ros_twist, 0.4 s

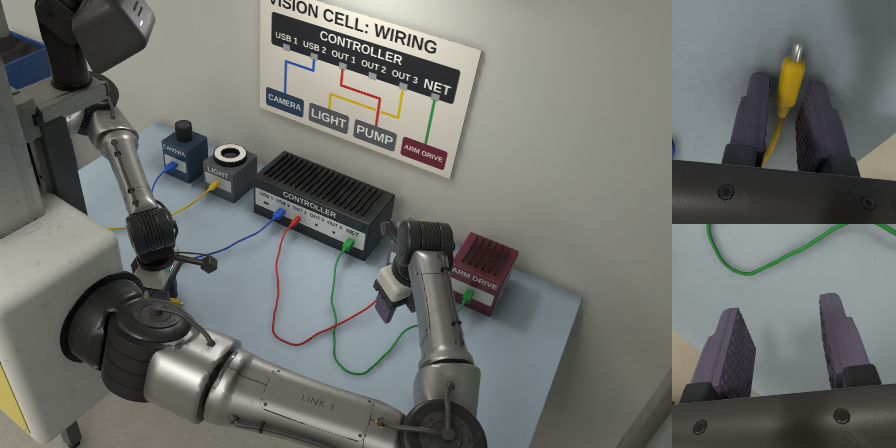R 441 -388 158, 7 16 -98, 91 -42 0, 45. L 288 40 15, 2 -5 -100, -92 -40 0, 21. Base. Camera -266 -672 968, 65 39 -65, 57 -82 8

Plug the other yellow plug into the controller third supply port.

right_twist: {linear: {x: 0.000, y: 0.000, z: 0.000}, angular: {x: 0.00, y: 0.00, z: 0.00}}
right_gripper: {position: 0.045}
left_twist: {linear: {x: 0.000, y: 0.000, z: 0.001}, angular: {x: 0.00, y: 0.00, z: 0.01}}
left_gripper: {position: 0.000}
cmd_vel: {linear: {x: 0.000, y: 0.000}, angular: {z: 0.000}}
